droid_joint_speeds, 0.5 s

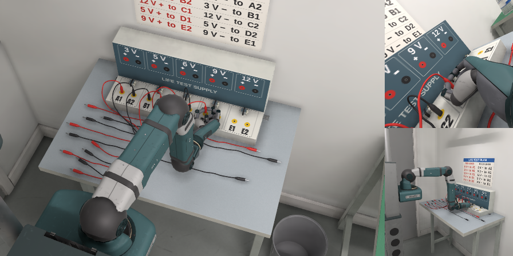R joints 8 78 99 -86 87, 684 -48 73, 87 49 -5, 49 -87 2, 0, tips 18 36 106, 19 56 107, 7 46 63. Torso joints 706. Base. Camera -316 -374 1517, 52 20 -83, 36 -93 0

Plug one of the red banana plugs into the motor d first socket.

[0.00, 0.00, 0.00, 0.00, 0.00, 1.00, -0.001, 0.002, 0.000, 0.001, -0.003, -0.002, 0.000, 0.000, 0.000, 0.000, 0.000, 0.000, 0.000]
